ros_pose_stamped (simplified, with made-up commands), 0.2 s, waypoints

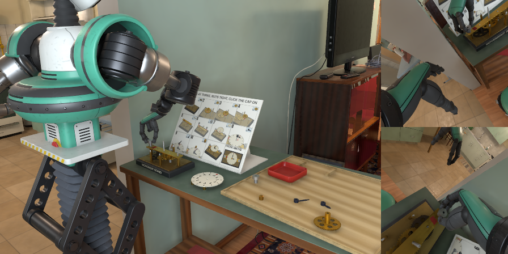R 413 199 919, 1 0 -100, -31 95 0, 19, tips 15 30 124, 24 63 126, 6 65 125, -10 42 56, -22 41 51. L 228 382 941, 0 1 -100, -100 0 0, 96, tips 15 12 123, 21 -106 124, 4 -106 125, -13 -107 122, -28 -104 102. Base. Camera -469 -890 1390, 69 66 -29, 68 -73 -5
right_pose: {position: {x: 0.4131, y: 0.1986, z: 0.9194}, orientation: {x: -0.156, y: 0.988, z: 0.000, w: 0.006}}
right_gripper: {position: 0.0193}
right_thumb: {thumb_x: 0.0152, thumb_y: 0.0296, thumb_z: 0.1245}
right_index: {index_x: 0.0243, index_y: 0.0632, index_z: 0.1258}
right_middle: {middle_x: 0.0055, middle_y: 0.0647, middle_z: 0.1253}
right_ring: {ring_x: -0.0099, ring_y: 0.0419, ring_z: 0.0561}
right_little: {little_x: -0.0218, little_y: 0.0413, little_z: 0.0510}
left_pose: {position: {x: 0.2284, y: 0.3817, z: 0.9415}, orientation: {x: -0.708, y: 0.706, z: 0.002, w: 0.002}}
left_gripper: {position: 0.0960}
left_thumb: {thumb_x: 0.0150, thumb_y: 0.0120, thumb_z: 0.1231}
left_index: {index_x: 0.0211, index_y: -0.1057, index_z: 0.1242}
left_middle: {middle_x: 0.0040, middle_y: -0.1062, middle_z: 0.1253}
left_ring: {ring_x: -0.0126, ring_y: -0.1069, ring_z: 0.1215}
left_little: {little_x: -0.0282, little_y: -0.1044, little_z: 0.1022}
base: {forward: 0.0000, left: 0.0000, turn_left: 0.000}

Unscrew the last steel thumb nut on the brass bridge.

right_pose: {position: {x: 0.4141, y: 0.1984, z: 0.9181}, orientation: {x: -0.052, y: 0.999, z: -0.001, w: 0.006}}
right_gripper: {position: 0.0228}
right_thumb: {thumb_x: 0.0152, thumb_y: 0.0280, thumb_z: 0.1245}
right_index: {index_x: 0.0241, index_y: 0.0645, index_z: 0.1257}
right_middle: {middle_x: 0.0055, middle_y: 0.0658, middle_z: 0.1251}
right_ring: {ring_x: -0.0101, ring_y: 0.0420, ring_z: 0.0558}
right_little: {little_x: -0.0211, little_y: 0.0405, little_z: 0.0517}
left_pose: {position: {x: 0.2288, y: 0.3815, z: 0.9415}, orientation: {x: -0.708, y: 0.706, z: 0.002, w: 0.002}}
